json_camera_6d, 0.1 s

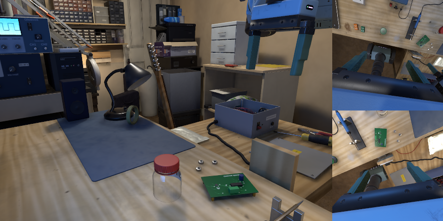R 221 -93 458, -6 96 27, -41 -27 87, 103. L 337 -146 125, 2 96 29, -55 -23 80, 110. Camera 303, -2 -96 -29
{"right": {"position": [0.221, -0.093, 0.458], "rotation": [-0.911, 0.059, -0.408, -0.408, -0.269, 0.873], "gripper": 0.103}, "left": {"position": [0.337, -0.146, 0.125], "rotation": [-0.834, 0.177, -0.522, -0.551, -0.227, 0.803], "gripper": 0.110}}

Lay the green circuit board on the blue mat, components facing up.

{"right": {"position": [0.193, -0.046, 0.452], "rotation": [-0.943, -0.032, -0.331, -0.309, -0.280, 0.909], "gripper": 0.098}, "left": {"position": [0.337, -0.145, 0.125], "rotation": [-0.834, 0.178, -0.522, -0.551, -0.227, 0.803], "gripper": 0.110}}
